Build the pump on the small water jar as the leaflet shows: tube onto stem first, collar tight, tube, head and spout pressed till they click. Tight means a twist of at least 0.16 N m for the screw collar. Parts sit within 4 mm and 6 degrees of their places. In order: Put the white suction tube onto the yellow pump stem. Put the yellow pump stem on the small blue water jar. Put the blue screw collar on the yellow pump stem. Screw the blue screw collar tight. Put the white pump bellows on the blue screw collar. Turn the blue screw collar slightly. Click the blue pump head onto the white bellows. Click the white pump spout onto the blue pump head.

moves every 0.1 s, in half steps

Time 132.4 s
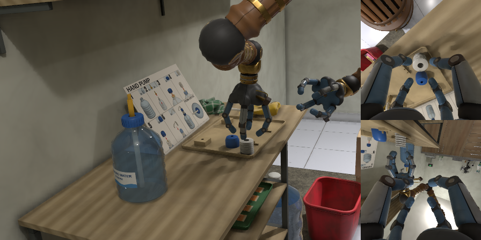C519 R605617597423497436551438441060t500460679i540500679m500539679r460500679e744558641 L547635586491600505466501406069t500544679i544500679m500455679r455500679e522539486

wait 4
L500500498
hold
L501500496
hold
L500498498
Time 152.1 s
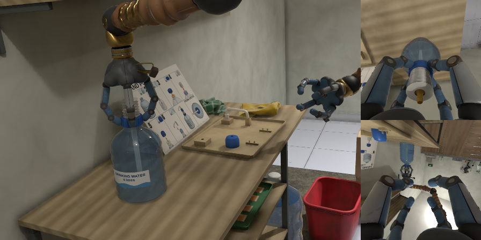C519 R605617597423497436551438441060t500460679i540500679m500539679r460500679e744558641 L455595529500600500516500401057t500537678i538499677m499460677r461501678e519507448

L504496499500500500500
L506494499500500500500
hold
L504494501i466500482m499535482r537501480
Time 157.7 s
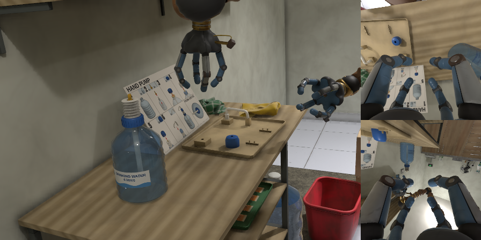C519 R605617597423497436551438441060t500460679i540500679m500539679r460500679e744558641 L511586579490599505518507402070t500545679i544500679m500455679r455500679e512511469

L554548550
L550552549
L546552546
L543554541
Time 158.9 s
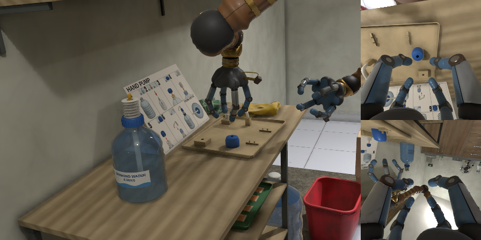C519 R605617597423497436551438441060t500460679i540500679m500539679r460500679e744558641 L534624603491599504518506402070t500545679i544500679m500455679r455500679e518535499

L513546507
L507540506
L507536504
L506532501
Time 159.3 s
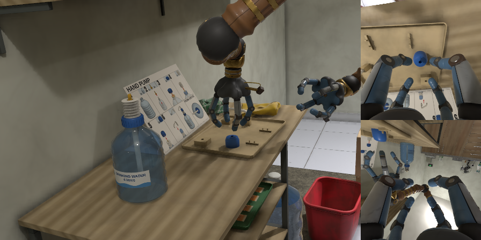C519 R605617597423497436551438441060t500460679i540500679m500539679r460500679e744558641 L536633605491599504518506402070t500545679i544500679m500455679r455500679e521539502

L504526499e504506507
L504520499
L502512500
L502508499
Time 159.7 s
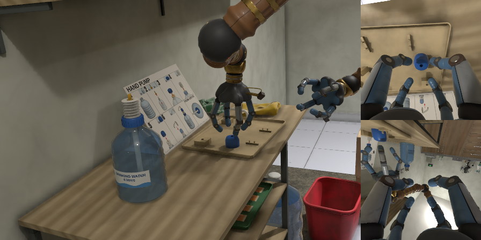C519 R605617597423497436551438441060t500460679i540500679m500539679r460500679e744558641 L536638605491599505518506402070t500545679i544500679m500455679r455500679e522541503

hold
hold
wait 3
L499500498
hold
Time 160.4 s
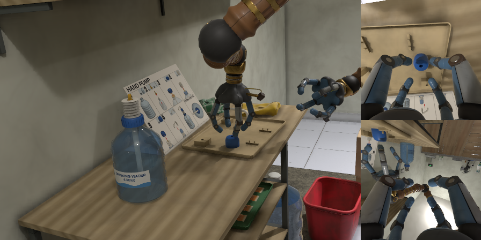C519 R605617597423497436551438441060t500460679i540500679m500539679r460500679e744558641 L536638605490599505518507402070t500545679i544500679m500455679r455500679e523541503

hold
L501498496
hold
hold
L500500498500496498500
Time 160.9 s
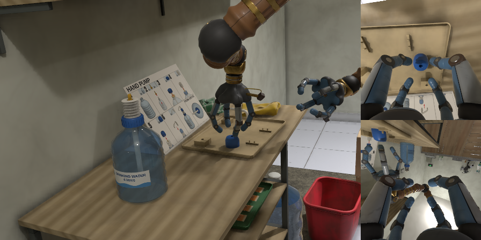C519 R605617597423497436551438441060t500460679i540500679m500539679r460500679e744558641 L536638605490599505518507402070t500545679i544500679m500455679r455500679e523541502

L500500498500492498500
L501502496502486500500
L501506496502480500500
L500512498502478499500
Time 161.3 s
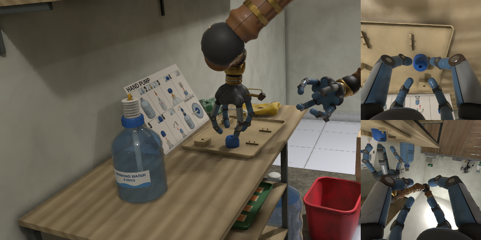C519 R605617597423497436551438441060t500460679i540500679m500539679r460500679e744558641 L536639604491599505529507405070t500545679i544500679m500455679r455500679e525544501

L500516498502476499500
L500520498502476499500
L500526498502476500500
L500530498502476500500
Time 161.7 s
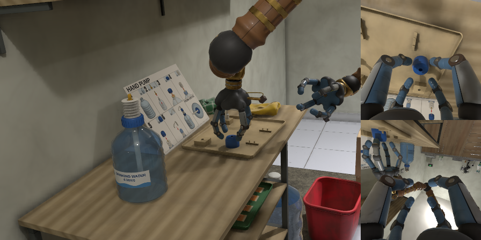C519 R605617597423497436551438441060t500460679i540500679m500539679r460500679e744558641 L536644604491600504546508412070t500545679i544500679m500455679r455500679e529549501

L503530497504478499500e519520498
L501526496504484501500
L500522498502490500500
L500512498
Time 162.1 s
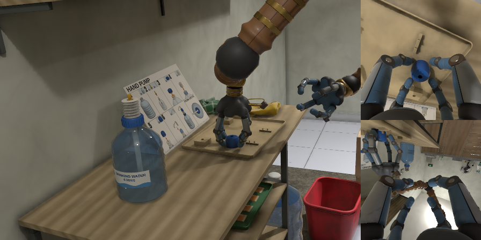C519 R605617597423497436551438441060t500460679i540500679m500539679r460500679e744558641 L536650604491599505558509419070t500545679i544500679m500455679r455500679e533553500

hold
hold
Lt500495500i494500500m500506500r505500500
hold
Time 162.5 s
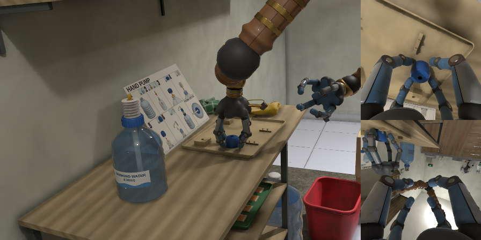C519 R605617597423497436551438441060t500460679i540500679m500539679r460500679e744558641 L536651604491599505558509419066t500543679i542500679m500457679r457500679e533553500

Lt500495500
Lt500495500i494500500m500506500r505500500
Lt500495500i494500500m500506500r505500500
L500500498t500495500i494500500m500506500
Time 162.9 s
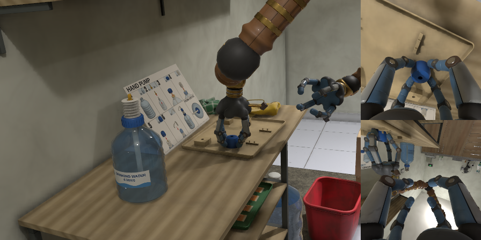C519 R605617597423497436551438441060t500460679i540500679m500539679r460500679e744558641 L536651604491599505558509419053t500536679i535500679m500464679r463500679e533553500

Lt500495500i494500499m500506499r505500500
Lt500501500i499500499m500501499r505500500
Lt500499500i497500499m500503499r501500500
Lt500489495i484500493m500516493r514500494
Lt500479490i470500485m500530485r527500486
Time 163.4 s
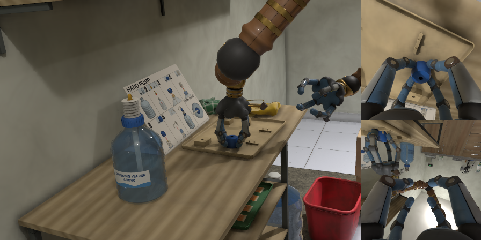C519 R605617597423497436551438441060t500460679i540500679m500539679r460500679e744558641 L536651604491599505558509419050t500535679i534500679m500466679r465500679e533553500

Lt500473486i462500478m500538478r536500479
hold
Lt500475487
Li465499479r535501479
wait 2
L502494499
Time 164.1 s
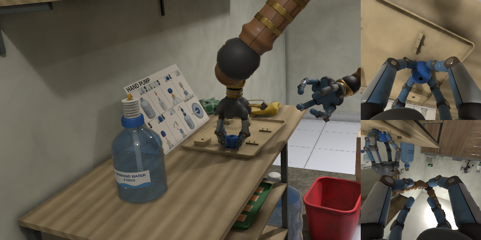C519 R605617597423497436551438441060t500460679i540500679m500539679r460500679e744558641 L536651604491599505558509419047t500533678i532501678m500467678r466499678e533553500

L502488499
L500480498
L500472498
L500464498
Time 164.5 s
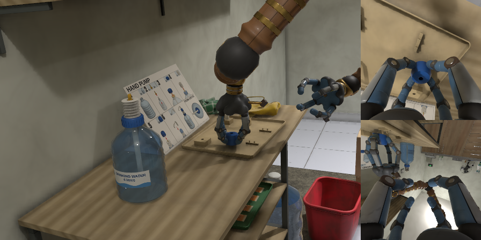C519 R605617597423497436551438441060t500460679i540500679m500539679r460500679e744558641 L536648604491599505558510419047t500533678i532501678m500467678r466499678e532552500

L499456498
L499448498e482482498
L501440496e480478497
L500436492e481480493
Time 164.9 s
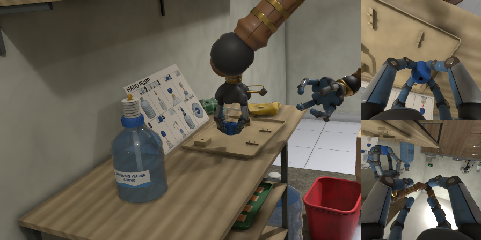C519 R605617597423497436551438441060t500460679i540500679m500539679r460500679e744558641 L536636604491599505558510419047t500533678i532501678m500467678r466499678e529549498

L493432486e480478489
L486428480e480474483
L478426472e477468476
L470426464i465498479r535502479
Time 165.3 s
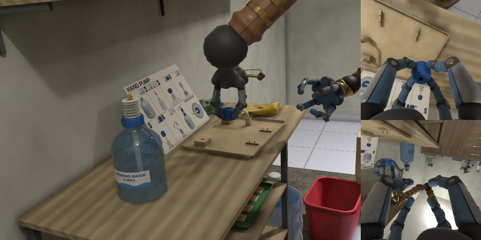C519 R605617597423497436551438441060t500460679i540500679m500539679r460500679e744558641 L533620600491599505558510419047t500533678i532501678m500467678r466499678e524543493

L463426458
L456428452
L451428449
L448432444e482456448
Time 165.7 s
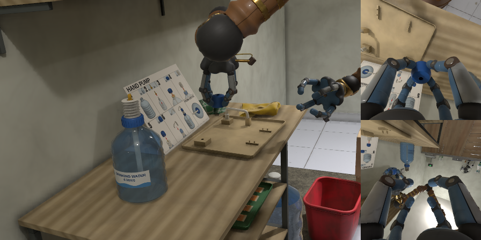C519 R605617597423497436551438441060t500460679i540500679m500539679r460500679e744558641 L523603590491599506558510419047t500533678i532500678m500467678r466500678e521536482

L444434441e485454445
L443436437e489456442
L444440435e493458443
L443446437
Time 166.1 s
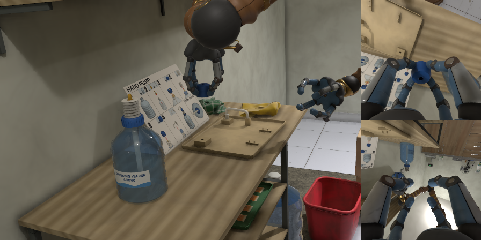C519 R605617597423497436551438441060t500460679i540500679m500539679r460500679e744558641 L512591578491599506558510419047t500533678i532500678m500467678r466500678e519526468

L442448441
L444452443
L445458446
L447460446e501464461
